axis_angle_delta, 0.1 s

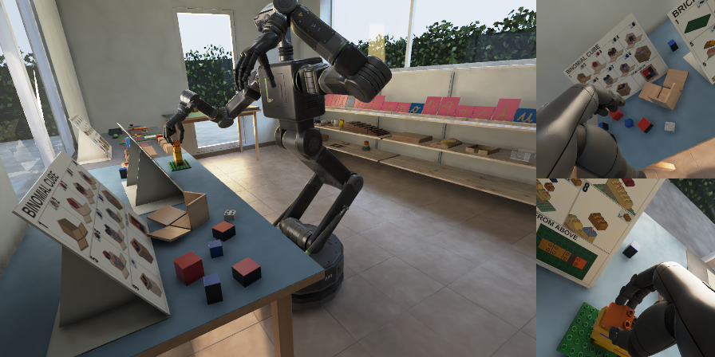R 487 -305 879, 0 2 -100, 99 -12 0, 25, tips 15 25 124, 24 66 126, 6 66 125, -10 42 56, -22 42 51. L 377 342 1127, 0 0 -100, -100 0 0, 96, tips 15 12 123, 21 -106 124, 4 -106 125, -13 -107 122, -28 -104 102. Base. Camera 793 1081 1146, -48 -81 -34, -85 53 -6

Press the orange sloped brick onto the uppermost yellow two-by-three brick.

right position: 0.0 -0.1 -0.4; rotation: -0.66 0.72 -0.20 0.1; gripper: 1.0; thumb: 0.4 3.6 -1.5; index: -0.3 -1.9 -0.6; middle: -0.1 -1.8 -0.8; ring: 0.0 0.0 0.0; little: 0.0 0.0 0.0
left position: 0.0 0.0 0.0; rotation: -0.83 -0.56 -0.04 0.1
base: 0.0 0.0 0.0
